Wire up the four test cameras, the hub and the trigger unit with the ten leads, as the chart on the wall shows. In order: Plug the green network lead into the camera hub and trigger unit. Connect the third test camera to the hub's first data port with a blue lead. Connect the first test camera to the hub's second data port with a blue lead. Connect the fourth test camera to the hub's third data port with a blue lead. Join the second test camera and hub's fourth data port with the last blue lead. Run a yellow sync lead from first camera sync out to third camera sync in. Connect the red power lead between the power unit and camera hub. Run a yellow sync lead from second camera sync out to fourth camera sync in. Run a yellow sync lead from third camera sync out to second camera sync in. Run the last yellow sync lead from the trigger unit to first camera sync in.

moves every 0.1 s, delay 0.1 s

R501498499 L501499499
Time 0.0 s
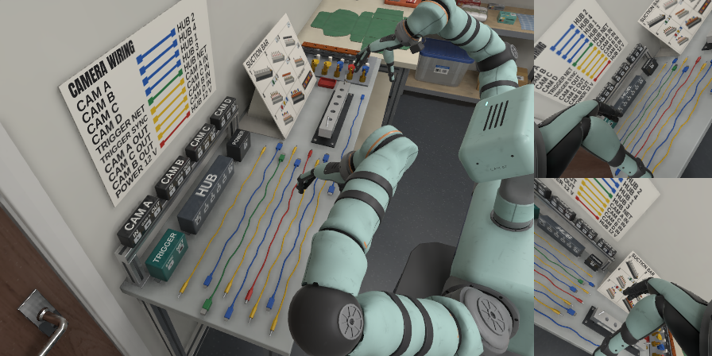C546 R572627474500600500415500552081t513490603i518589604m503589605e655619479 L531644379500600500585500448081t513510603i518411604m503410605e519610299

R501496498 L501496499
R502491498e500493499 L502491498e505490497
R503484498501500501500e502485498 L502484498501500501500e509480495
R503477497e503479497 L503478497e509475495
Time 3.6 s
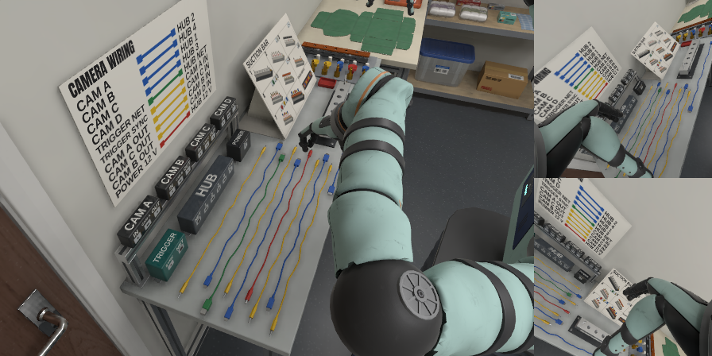C546 R572583474500600500415500552081t513490603i518589604m503589605e659571472 L529617379515599506569494428081t513510603i518411604m503410605e527576287

L495530490510513498500e498541475
L494531487510512499500e502540472
L494530484510511502500e508538470
L494528481510510504500e512534468
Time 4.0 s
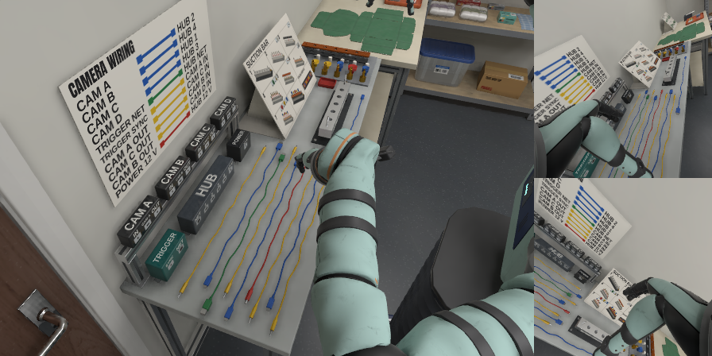C546 R572583473500600500415500552081t513490603i518589604m503589605e659571472 L527631375520597517554504416081t513510603i518411604m503410605e526594275

L495526479510508506500e516530468
R501498499 L496524478509507509500e519525468
L498523477507507510500e520520471
L500520478506507510500e520514473
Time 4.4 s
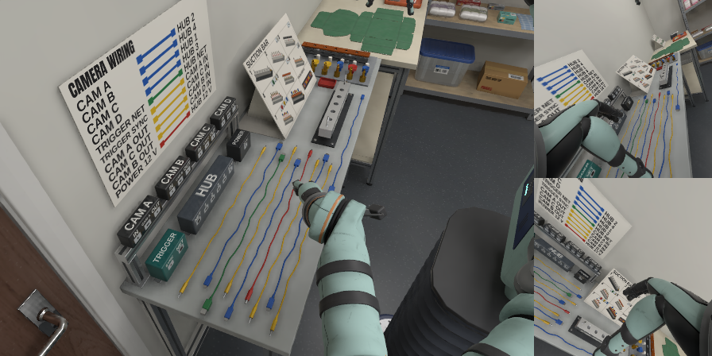C546 R572583473500600500415500552081t513490603i518589604m503589605e659571472 L524643366512595529541522412081t513510603i518411604m503410605e532607261

L500517479504506511500e519510477
L501514481503505511500e517505482
L503511483502504510500e516502483
L504509486501504508500e513501486
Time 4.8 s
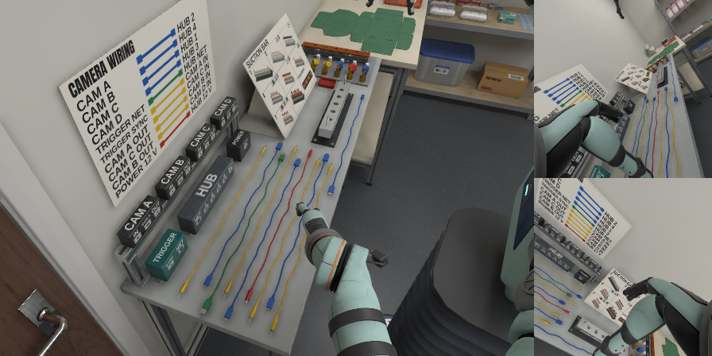C546 R572583473500600500415500552081t513490603i518589604m503589605e659571472 L523651358499594535529534410081t513510603i518411604m503410605e541611250

L503506489501503506500e510500490
L503504492501502505500e507500494
L502502496e503499497
L501500498500501501500e501500499
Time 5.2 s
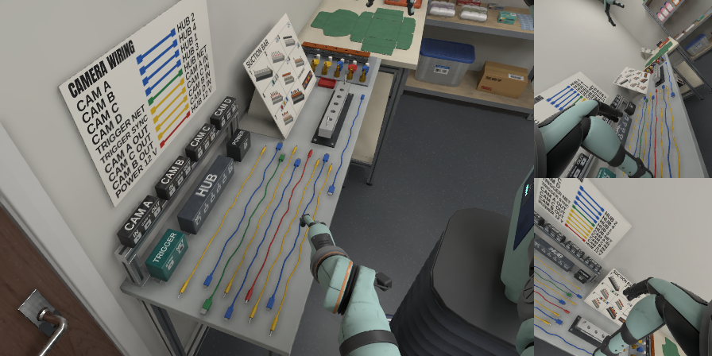C546 R572583473500600500415500552081t513490603i518589604m503589605e659571472 L524653353492593537522538410081t513510603i518411604m503410605e546611245

hold
hold
L502498500
hold
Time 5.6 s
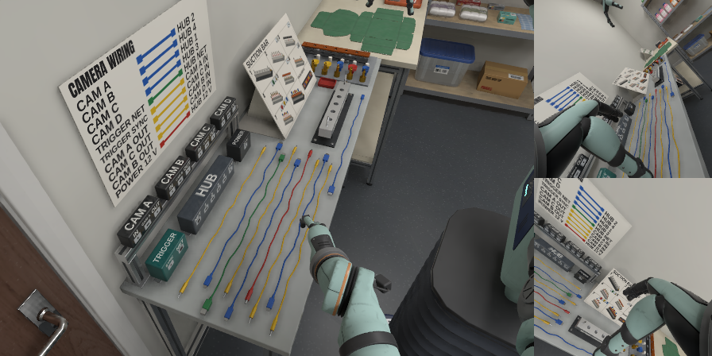C546 R572583473500600500415500552081t513490603i518589604m503589605e659571472 L524654353491593537521538410081t513510603i518411604m503410605e546611245

R501500498499500500500
R499503494496500501500
R496508489491500502500
R494513482485500503500
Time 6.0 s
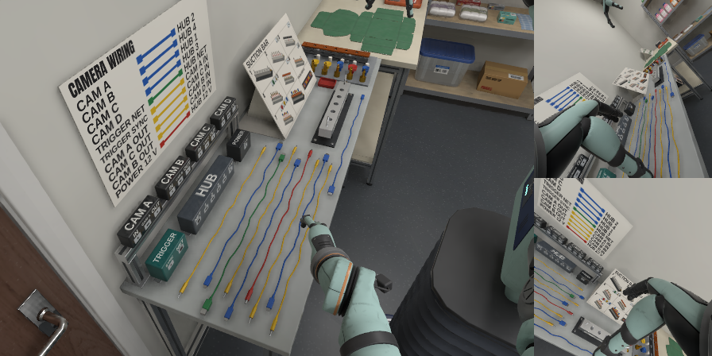C546 R572584472499600497415501552081t513490603i518589604m503589605e659572473 L524653353491593537521538410081t513510603i518411604m503410605e546611245

R492516476480501504500e500509504
R492518470474503504500e501510504
R493518463467505503500e502514505
R493516458461507502500e502517506
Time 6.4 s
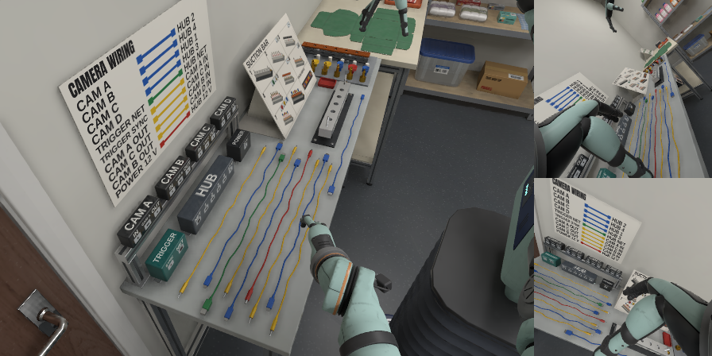C546 R567593459493593463416515552081t513490603i518589604m503589605e659576474 L524654353491593537521538410081t513510603i518411604m503410605e546611245

R494511455454510500500e504519506
R496504456448514497500e506521506
R497498460443517492500e507523506
R498491467437520487500
